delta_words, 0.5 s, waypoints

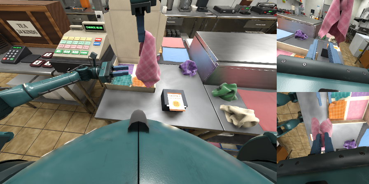R 10 133 346, 9 100 1, -7 0 100, 10. L -62 297 370, 100 -5 6, 6 0 -100, 30. Base. Head 0 52. Camera 496, 0 79 62, 100 0 0

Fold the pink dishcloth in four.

R right 0 close 10 L right 37 down 12 ccw 3 tipright 1 B500500500 E499500
